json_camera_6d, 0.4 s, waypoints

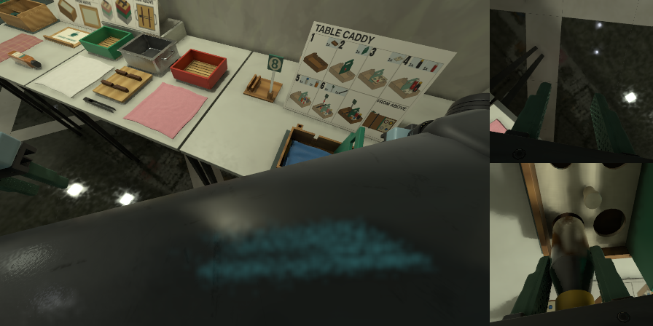R 404 -22 482, 7 23 97, -97 -23 12, 41. L -385 43 314, 0 47 88, -96 23 -12, 43. Base. Head -15 62. Camera 530, 0 -47 -88
{"right": {"position": [0.404, -0.022, 0.482], "rotation": [-0.250, 0.945, -0.208, -0.966, -0.229, 0.123], "gripper": 0.041}, "left": {"position": [-0.385, 0.043, 0.314], "rotation": [0.264, 0.851, -0.454, -0.964, 0.234, -0.122], "gripper": 0.043}, "base": [0.000, 0.000, 0.000], "head": [-0.262, 1.080]}

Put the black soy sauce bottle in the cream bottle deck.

{"right": {"position": [0.403, -0.016, 0.490], "rotation": [-0.250, 0.946, -0.208, -0.966, -0.228, 0.123], "gripper": 0.031}, "left": {"position": [-0.386, 0.043, 0.314], "rotation": [0.264, 0.851, -0.454, -0.964, 0.234, -0.122], "gripper": 0.043}, "base": [0.000, 0.000, 0.000], "head": [-0.262, 1.080]}
